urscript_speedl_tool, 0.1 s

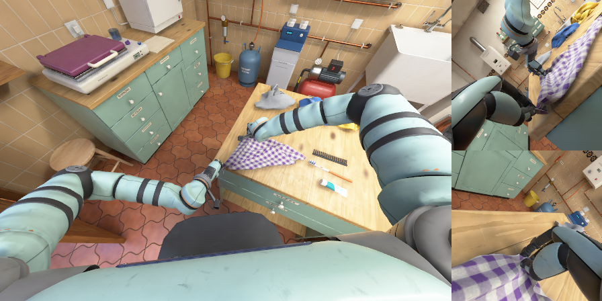R 121 595 455, 0 100 3, -2 -3 100, 0, tips 10 42 100, 18 45 104, 1 46 104. L -21 564 268, 21 87 45, -36 50 -79, 0, tips 14 -42 102, 16 -46 105, 4 -37 101. Base. Head -6 54. Camera 1426, 1 85 53, 100 -1 0

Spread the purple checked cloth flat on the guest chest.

speedl(in_tool([0.000, -0.005, -0.044, 0.00, 0.00, 0.00]), a=5) # right
rq_move(255) # right
set_thumb([-0.002, -0.015, 0.015]) # right
set_index([-0.002, 0.011, 0.010]) # right
set_middle([-0.002, 0.009, 0.006]) # right
speedl(in_tool([0.000, 0.000, 0.000, 0.00, 0.00, 0.00]), a=5) # left
rq_move(255) # left
set_thumb([0.000, 0.000, 0.000]) # left
set_index([0.000, 0.000, 0.000]) # left
set_middle([0.000, 0.000, 0.000]) # left
set_base([0.000, 0.000, 0.00])
set_head([0.00, 0.00])
